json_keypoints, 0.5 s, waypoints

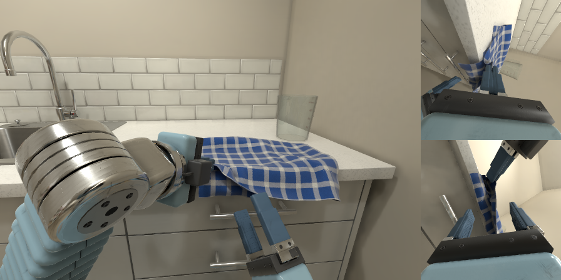R 77 365 869, -21 78 59, 15 -57 81, 80. L -2 415 940, 47 81 -34, 17 29 94, 2. Camera -22 95 1087, 9 95 -29, 100 -9 0
{"right": {"points": [102.2, 271.4, 798.6, 69.2, 393.4, 828.5, 84.3, 337.0, 909.4]}, "left": {"points": [-58.3, 317.1, 981.3, 0.1, 418.0, 950.8, -3.7, 411.6, 930.1]}}

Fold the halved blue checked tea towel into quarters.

{"left": {"points": [-52.6, 316.2, 1005.2, 3.1, 418.2, 973.5, -0.2, 412.2, 954.7]}}
